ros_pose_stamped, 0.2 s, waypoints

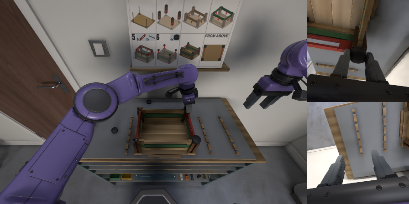R 431 -428 253, 0 0 -100, 2 100 0, 59. L 513 -191 146, 0 -26 -96, 100 -2 0, 35. Base. Camera 130 -1 592, 69 -1 -72, -1 -100 0
right_pose: {position: {x: 0.4309, y: -0.4285, z: 0.2531}, orientation: {x: -0.011, y: -1.000, z: -0.001, w: 0.002}}
right_gripper: {position: 0.0593}
left_pose: {position: {x: 0.5135, y: -0.1914, z: 0.1459}, orientation: {x: 0.707, y: 0.695, z: -0.093, w: 0.094}}
left_gripper: {position: 0.0349}
base: {forward: 0.0000, left: 0.0000, turn_left: 0.000}

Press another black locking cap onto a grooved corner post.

right_pose: {position: {x: 0.4310, y: -0.4285, z: 0.2528}, orientation: {x: -0.011, y: -1.000, z: -0.001, w: 0.002}}
left_pose: {position: {x: 0.5137, y: -0.1917, z: 0.1487}, orientation: {x: 0.708, y: 0.694, z: -0.094, w: 0.092}}
left_gripper: {position: 0.0000}
